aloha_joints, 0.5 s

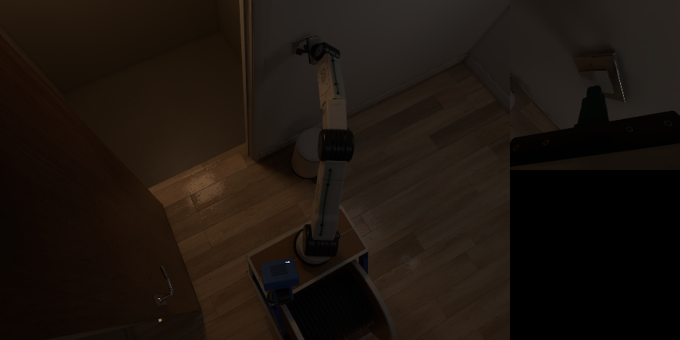R joints 30 33 70 29 32 52, 1008 -403 1160, 75 -13 -64, 63 -11 77, 0. Camera 162 314 2413, 31 -17 -93, -46 -89 1
[0.517, 0.568, 1.229, 0.508, 0.560, 0.906, 0.00]

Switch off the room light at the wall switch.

[0.585, 0.372, 1.475, 0.619, 0.548, 0.748, 0.50]
